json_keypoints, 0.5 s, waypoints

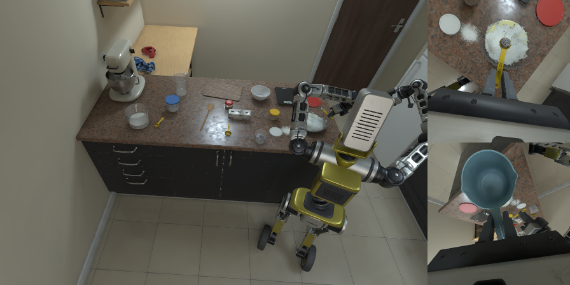R 522 -124 324, 2 57 -82, -100 4 0, 19. L 432 89 225, 27 29 -92, 74 -67 1, 13. Base. Camera -918 291 1213, 61 26 -74, 43 -90 3
{"right": {"points": [519.1, -192.1, 422.6, 541.6, -124.4, 324.2, 502.4, -122.8, 324.1]}, "left": {"points": [399.2, 54.5, 334.6, 444.4, 78.3, 224.7, 419.6, 100.6, 224.5]}, "base": [0.0, 0.0, 0.000]}

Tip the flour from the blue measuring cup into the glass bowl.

{"right": {"points": [519.1, -192.4, 422.7, 532.1, -124.3, 324.3, 511.8, -123.4, 324.3]}, "left": {"points": [451.0, 64.5, 295.4, 480.5, 103.7, 185.4, 462.1, 112.0, 185.3]}}
